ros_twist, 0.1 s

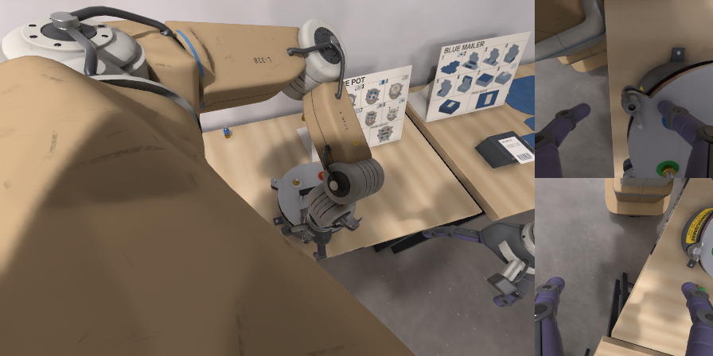R 399 -94 348, 0 0 -100, 0 100 0, 126, tips 0 -74 146, 0 74 147. L 247 131 178, 0 0 -100, 31 95 0, 75, tips 0 46 146, 0 -45 147. Base. Head 55 60. Camera 55 55 806, 28 41 -87, 82 -57 0

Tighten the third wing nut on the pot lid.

right_twist: {linear: {x: 0.000, y: -0.004, z: 0.000}, angular: {x: 0.00, y: 0.00, z: 0.00}}
right_gripper: {position: 0.126}
right_thumb: {thumb_x: 0.000, thumb_y: 0.000, thumb_z: 0.000}
right_index: {index_x: 0.000, index_y: 0.000, index_z: 0.000}
left_twist: {linear: {x: 0.005, y: -0.051, z: -0.005}, angular: {x: 0.00, y: 0.00, z: 0.00}}
left_gripper: {position: 0.075}
left_thumb: {thumb_x: 0.000, thumb_y: 0.000, thumb_z: 0.000}
left_index: {index_x: 0.000, index_y: 0.000, index_z: 0.000}
cmd_vel: {linear: {x: 0.000, y: 0.000}, angular: {z: 0.00}}
head: {pan: 0.00, tilt: 0.00}
